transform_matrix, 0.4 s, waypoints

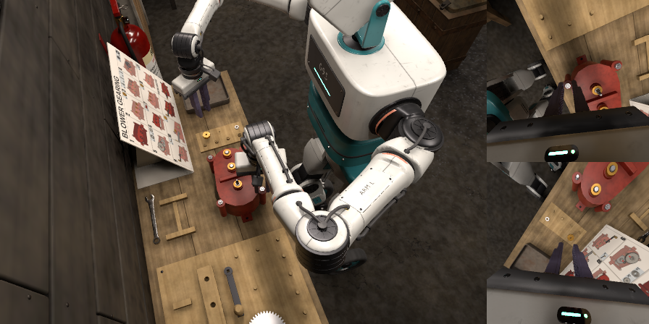R 445 -204 964, 0 0 -100, 85 52 0, 24. L 341 99 917, 0 0 -100, 98 -22 0, 21. Base. Camera 459 559 1824, -8 -52 -85, -96 27 -7
right matrix: -0.525 0.851 -0.003 0.445 0.851 0.525 0.000 -0.204 0.002 -0.003 -1.000 0.964; gripper: 0.024
left matrix: 0.219 0.976 -0.002 0.341 0.976 -0.219 -0.003 0.099 -0.003 -0.001 -1.000 0.917; gripper: 0.021
base: 0.000 0.000 0.000

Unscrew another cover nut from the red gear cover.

right matrix: -0.525 0.851 -0.004 0.445 0.851 0.525 0.000 -0.204 0.002 -0.003 -1.000 0.964
left matrix: 0.765 0.644 -0.003 0.341 0.644 -0.765 -0.002 0.100 -0.003 -0.001 -1.000 0.917
